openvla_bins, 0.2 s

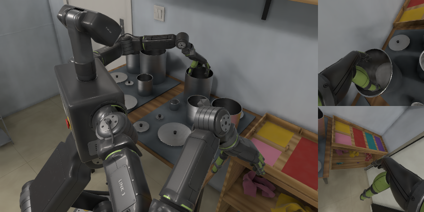R 215 174 690, -3 81 59, 98 -9 16, 96, tips 15 -12 123, 21 106 124, 4 106 125, -13 107 122, -28 104 102. L 214 -171 1327, -3 81 59, -96 13 -23, 83, tips 15 2 124, 23 -96 125, 6 -96 125, -10 -40 66, -22 -39 60. Base. Camera 1611, 2 -81 -59

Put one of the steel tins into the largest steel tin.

128 128 128 128 128 128 255 128 128 128 128 128 128 128 128 128 128 128 128 128 128 128 127 139 135 128 128 128 221 128 128 128 128 128 128 128 128 128 128 128 128 128 128 128 128 128 128
